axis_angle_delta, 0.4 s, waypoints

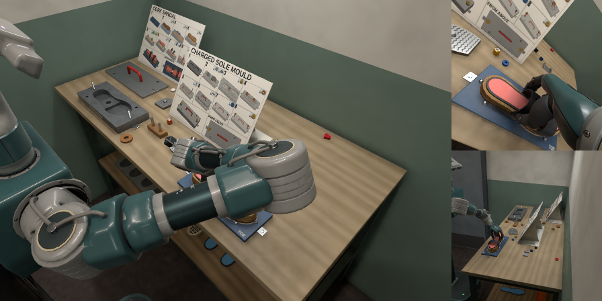R 466 -55 63, -1 -1 -100, 100 0 -1, 52, tips 16 13 125, 24 81 125, 6 80 125, -10 43 56, -22 42 51. Base. Camera 46 -519 772, 52 52 -68, 70 -71 -1

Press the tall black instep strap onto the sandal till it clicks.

position: -0.1 0.0 -0.2; rotation: -0.33 0.88 -0.34 0.1; gripper: 5.8; thumb: 0.0 -0.3 0.0; index: 0.0 0.4 0.0; middle: 0.0 0.3 0.0; ring: 0.0 0.0 0.0; little: 0.0 0.0 0.0
base: 0.0 0.0 0.0
